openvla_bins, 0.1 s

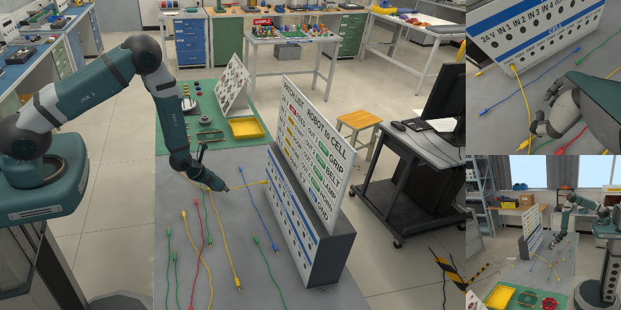R -55 101 1164, 11 9 99, 72 68 -14, 14, tips 17 26 106, 17 68 108, 7 44 74. Base. Camera 889, 1 -81 -58

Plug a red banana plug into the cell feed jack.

117 140 127 120 123 112 38 128 128 128 128 128 128 128 128 128 128 128 128
